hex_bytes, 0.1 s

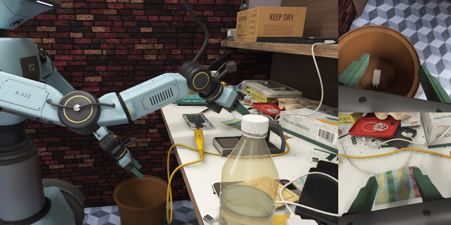R 214 220 755, 70 58 41, 50 0 -86, 62. L -140 618 1087, 63 77 14, 22 0 -97, 85. Camera 1027, 0 29 96, 100 0 0

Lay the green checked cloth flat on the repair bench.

7C680284F8008008007018007FF800800800800393
